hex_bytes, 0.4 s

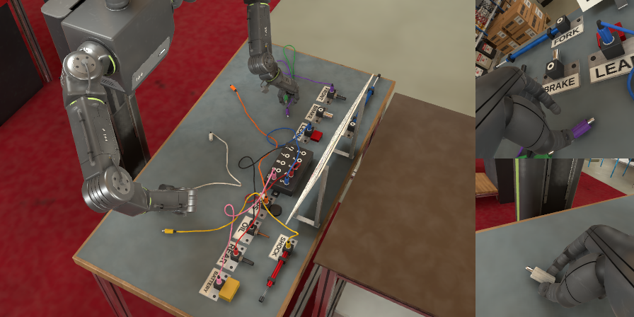R -297 1368 915, -50 86 -7, -14 0 99, 2, tips 13 28 104, 13 50 105, 5 37 56, -8 35 50, -18 34 45. L 141 1329 1316, 0 100 1, -100 0 -1, 13, tips 13 -22 105, 13 -57 105, 5 -37 62, -9 -34 55, -17 -33 50. Base. Camera 1381, -2 78 63, 100 3 0

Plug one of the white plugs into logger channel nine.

800800800800800800FFF800800800800800800800800800800800800800800800800800800800800800D7B800800800800800800800800800800800800800800800800800800
